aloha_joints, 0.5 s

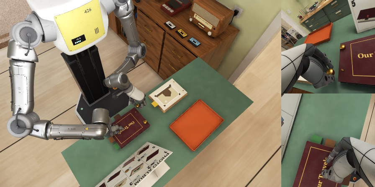R joints 35 43 -53 98 -124 79 -19, 514 -113 56, 24 67 -70, -23 -66 -71, 11, tips 15 31 134, 16 70 135, 7 47 80, -11 44 72. L joints 12 12 -58 112 -22 -108 85, 455 67 68, 0 1 -100, -85 -52 0, 14, tips 16 -34 134, 26 -65 136, 7 -64 135, -12 -47 60. Torso joints 846. Base. Camera 851 -246 1108, -38 32 -87, 63 78 1
[0.218, 0.204, -1.016, 1.947, -0.381, -1.890, 1.492, 0.14, 0.016, -0.034, 0.134, 0.026, -0.065, 0.136, 0.007, -0.064, 0.135, -0.012, -0.047, 0.060, 0.612, 0.744, -0.916, 1.718, -2.170, 1.371, -0.324, 0.10, 0.015, 0.031, 0.134, 0.016, 0.070, 0.135, 0.007, 0.047, 0.080, -0.011, 0.044, 0.072, 0.846, 0.000, 0.000, 0.000]

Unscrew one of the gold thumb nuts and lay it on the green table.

[0.102, 0.441, -1.052, 2.080, -0.345, -1.660, 1.427, 0.00, 0.014, -0.047, 0.130, 0.024, -0.055, 0.133, 0.007, -0.061, 0.134, -0.012, -0.047, 0.060, 0.608, 0.739, -0.920, 1.704, -2.171, 1.367, -0.330, 0.24, 0.016, 0.031, 0.134, 0.013, 0.098, 0.136, 0.007, 0.047, 0.080, -0.011, 0.044, 0.072, 0.845, 0.000, 0.000, 0.000]
